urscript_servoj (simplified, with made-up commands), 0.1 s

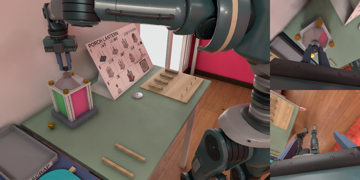R joints 92 52 -62 120 -73 115 -109, 357 -215 416, 0 0 -100, 0 -100 0, 110. L joints 31 99 -48 77 -78 75 -24, 310 657 234, 0 0 -100, -7 -100 0, 20. Torso joints 489. Base. Camera -458 493 614, 82 -12 -55, -15 -99 0
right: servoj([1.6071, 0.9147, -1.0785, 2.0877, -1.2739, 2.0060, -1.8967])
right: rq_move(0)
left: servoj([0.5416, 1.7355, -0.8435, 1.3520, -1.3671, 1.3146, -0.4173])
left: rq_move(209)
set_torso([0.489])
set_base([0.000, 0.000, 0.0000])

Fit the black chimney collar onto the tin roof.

left: servoj([0.5370, 1.7302, -0.8510, 1.3476, -1.3665, 1.3029, -0.4201])
left: rq_move(223)
set_base([0.000, 0.000, -0.0002])
